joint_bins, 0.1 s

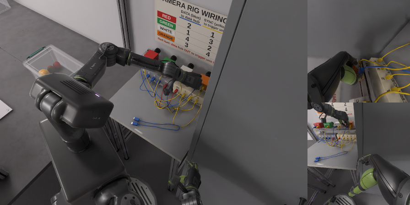R joints 58 81 -94 138 -143 21 -100, 311 -145 136, -14 61 -78, 98 22 0, 96, tips 15 -12 123, 21 106 124, 4 106 125, -13 107 122, -28 104 102. L joints 82 43 -96 87 53 -29 -6, 646 168 175, 55 19 -81, -47 88 -11, 4, tips 13 -33 124, 17 -58 124, 7 -45 62, -11 -43 56, -22 -42 51. Torso joints 469. Base. Camera 61 -356 1085, 30 50 -81, 85 -53 -1

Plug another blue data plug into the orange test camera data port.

128 128 128 128 128 128 128 255 128 128 128 128 128 128 128 128 128 128 128 128 128 128 128 130 128 125 124 139 133 116 0 128 128 128 128 128 128 128 128 128 128 128 128 128 128 128 128 128 128 128
